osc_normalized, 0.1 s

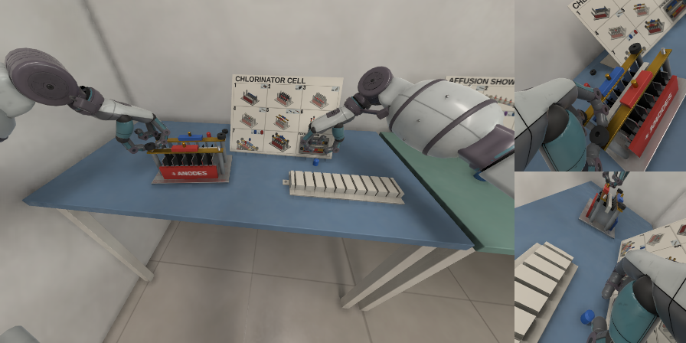R 834 15 56, 1 0 -100, -20 98 0, 19, tips 25 31 133, 25 86 135, 9 54 93. L 562 517 114, 0 -1 -100, -100 9 0, 5, tips 13 -40 133, 40 -75 135, 9 -56 87. Camera 258 31 414, 71 28 -65, 37 -93 0

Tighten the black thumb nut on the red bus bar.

[0.000, 0.000, 0.000, 0.000, 0.000, 0.000, 0.68, 0.000, 0.000, 0.000, 0.000, 0.000, 0.000, 0.000, 0.000, 0.000, 0.000, 0.000, 0.000, 0.000, 0.000, 0.000, 0.92, -0.016, 0.011, -0.001, 0.009, -0.014, -0.001, 0.000, 0.000, 0.000]
